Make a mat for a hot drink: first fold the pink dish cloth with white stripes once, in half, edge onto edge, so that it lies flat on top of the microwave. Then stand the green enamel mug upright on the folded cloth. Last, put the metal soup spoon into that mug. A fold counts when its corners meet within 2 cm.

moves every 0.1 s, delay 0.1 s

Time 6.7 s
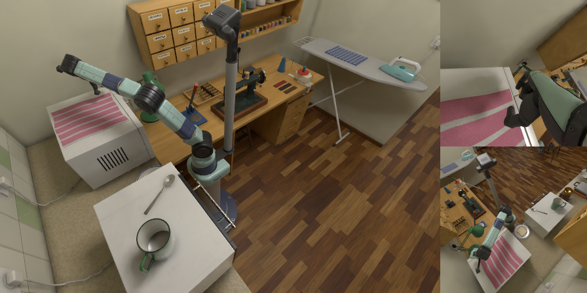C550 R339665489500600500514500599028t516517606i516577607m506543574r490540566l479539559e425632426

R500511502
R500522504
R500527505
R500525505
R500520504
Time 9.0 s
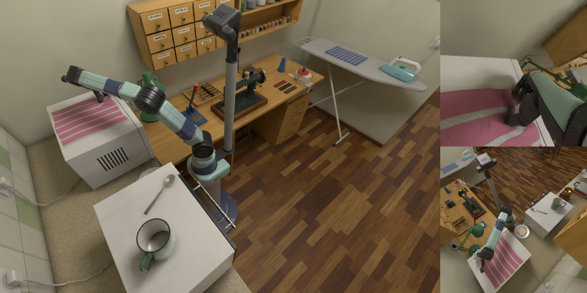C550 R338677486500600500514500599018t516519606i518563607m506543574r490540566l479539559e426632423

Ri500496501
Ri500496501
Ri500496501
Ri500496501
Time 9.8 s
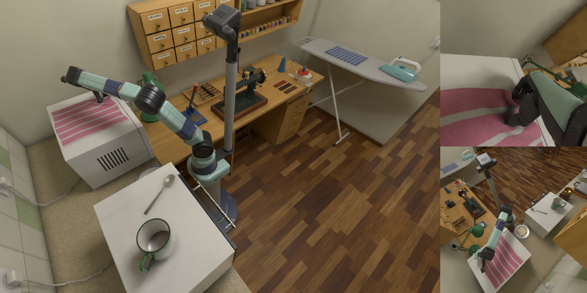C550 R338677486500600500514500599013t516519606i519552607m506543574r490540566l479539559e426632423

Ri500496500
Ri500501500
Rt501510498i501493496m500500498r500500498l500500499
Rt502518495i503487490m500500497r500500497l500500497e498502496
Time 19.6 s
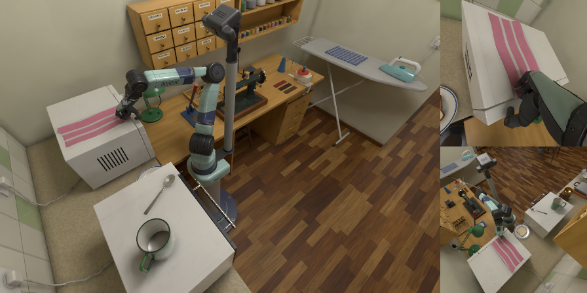C550 R390675439510600498401510514028t516517607i516577607m506544574r490540566l479539559e492642491

R511500500
R506502500
R503503500
hold
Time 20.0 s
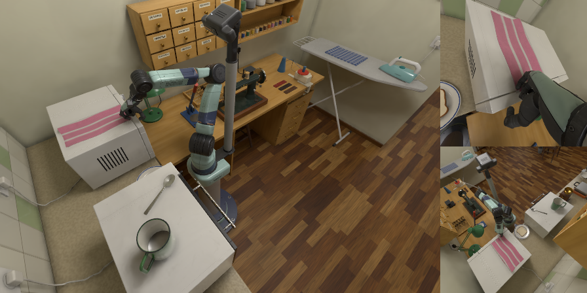C550 R393675439510600498401510514028t516517607i516577607m506544574r490540566l479539559e493643492

hold
R500499500
R500495500
R500491500501500501500
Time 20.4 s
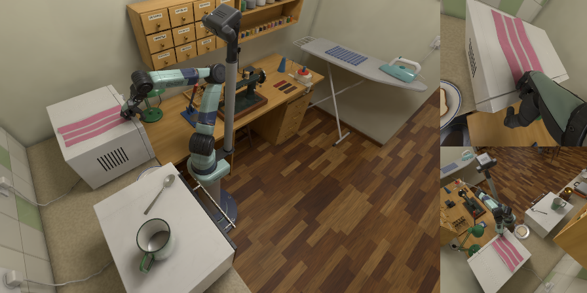C550 R394675439510599498401510514028t516517607i516577607m506544574r490540566l479539559e494643492

R500488500501500503500
R500483500501500504500e501501501
R500477500500500505500e500501501
R500470500500500506500
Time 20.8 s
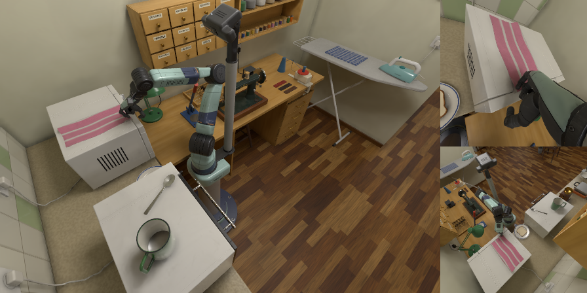C550 R393670439506600499401506514028t516517607i516577607m506544574r490540566l479539559e494643492

R500467500501500506500
R500474500501500505500
hold
hold
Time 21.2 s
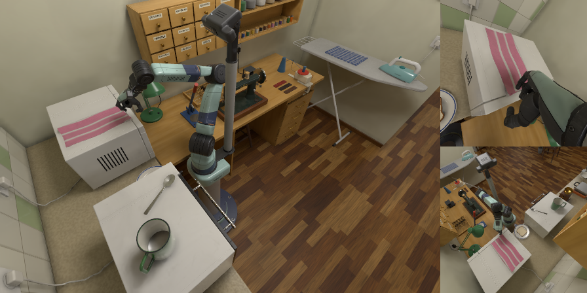C550 R393661439500600500401500514028t516517607i516577607m506544574r490540566l479539559e495642491

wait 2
Rt500499501i500502502m500500501
Rt501491509i500512505m499504513r500501505l500500501
Rt502475512i501533505m498527534r499508526l501500515
Rt500461506i504543500m498564537r495545547l497521541
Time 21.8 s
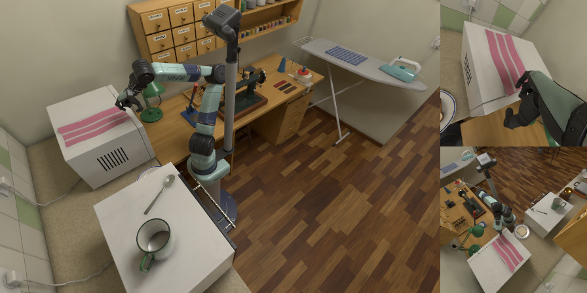C550 R393661439500600500401500514051t517506616i516593614m505550592r492541576l479538564e495642490

Rt498459491i505536494m499577518r494579534l492563538
Rt496473488i504519493m500553499r500578508l489583505
Rt499487490m500523493l493560482
Rm500510495r503517491l499525481
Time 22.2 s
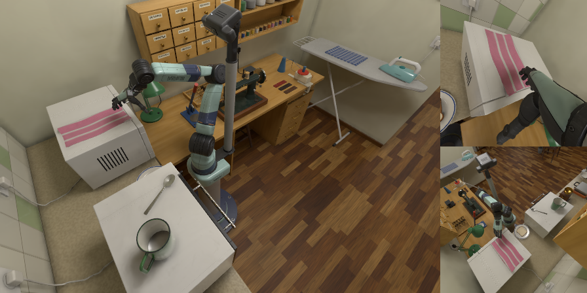C550 R393661439500600500401500514096t514466609i521629607m504625611r486625608l469618591e495642490

Rt501498498l501507492
R503491493500499500500t500507506i500489509m500492508r501496504l503494507
R508475480500497500500t500509508i500498502m500499501r500495505l502496504e491493494
R514462466500495500500t500511507i500495503m500496501r500494505l501496504e487488488
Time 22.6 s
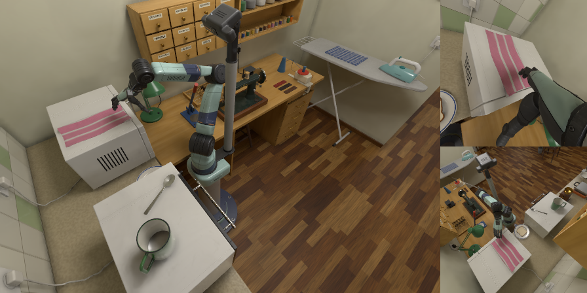C550 R394658437500600500401500513096t515470612i521624612m504625613r488626609l471619590e494641490

R518457456500493500500t500501501i500496504m500495504r500494504l501497503e484484484
R521462450500493500500t500499499i500497503m500496504r500495504l500499502e486483481
R522470445500492500500t500498499i500496503m500497503l501498503e486483479
R524479442500492500500t500501501i500497502m500497502e487484479
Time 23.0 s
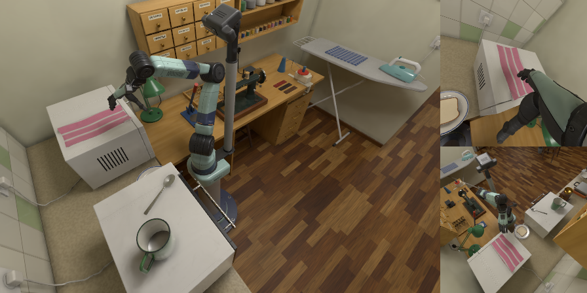C550 R400645421499600500400499505096t515472614i521621615m504621616r488620613l472617592e489636484

R525486439500492499500l500499501e487485479
R525491438500492499500t500502501e487485478
R525493437500492500500t500509504i500494503m500497501e487485476
R526494438499492500500t500501501i501500500m500500501e488485474
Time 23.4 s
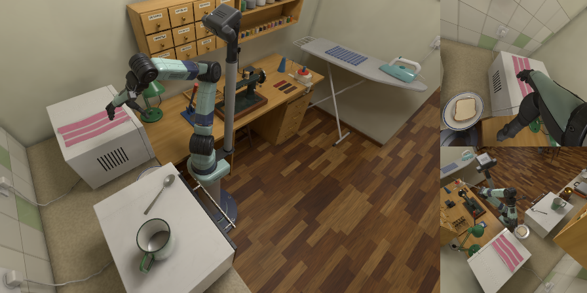C550 R409641400500600501400500496096t515476616i521617617m504618618r488620614l472616593e484630476

R526494438499492500500i500502499m500501500e488485472
R526494438499492500500e488485469
R526495438500492499500e488485466
R525495438500493499500e489486464
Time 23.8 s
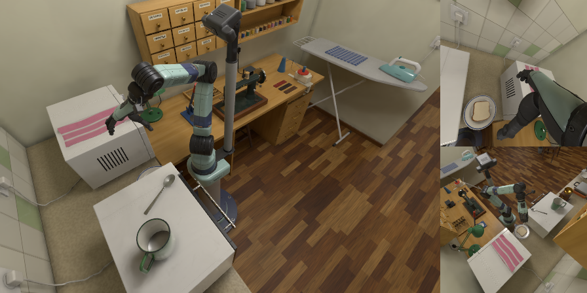C550 R417639379500600500401500486096t515475616i521619616m504619618r488620614l472616593e480625466

R525496438500493500500
R525498437499492500500
R526501437499492500500
R526503437499492500500
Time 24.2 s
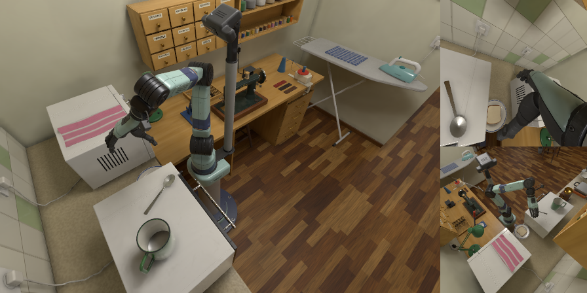C550 R426638358500600500403500478096t515475616i521619616m504619618r488620614l472616593e477621453

R526505438500492500500
R525506438500492500500
R525507438500492500500
R525507438499492500500
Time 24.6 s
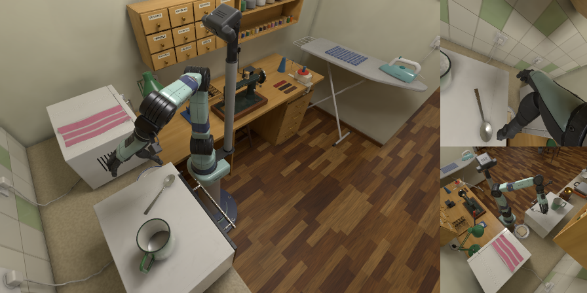C550 R434640336500600500405500469096t515475616i521619616m504619618r488620614l472616593e475619437

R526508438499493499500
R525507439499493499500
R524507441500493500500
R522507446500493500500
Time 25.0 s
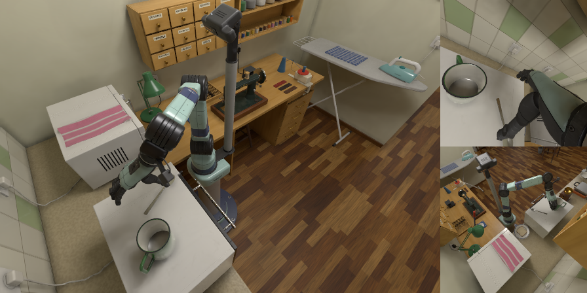C550 R442642316500600500408500461096t515475616i521619616m504619618r488620614l472616593e474619420

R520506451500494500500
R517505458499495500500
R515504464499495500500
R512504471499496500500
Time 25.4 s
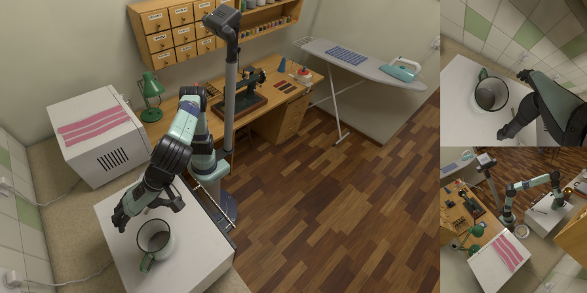C550 R449644300500600500411500455096t515475616i521619616m504619618r488620614l472616593e474622407

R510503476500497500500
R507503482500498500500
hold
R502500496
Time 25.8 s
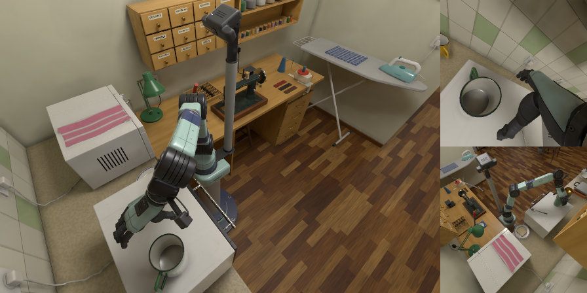C550 R451645294500600500412500452096t515475616i521619616m504619618r488620614l472616593e474623401

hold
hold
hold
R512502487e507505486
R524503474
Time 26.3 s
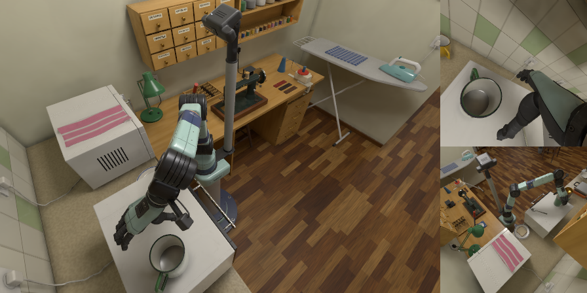C550 R452644292500600500412500452096t515475616i521619616m504619618r488620614l472616593e474624399

R532507466
R529509469
R521516478
R511522488
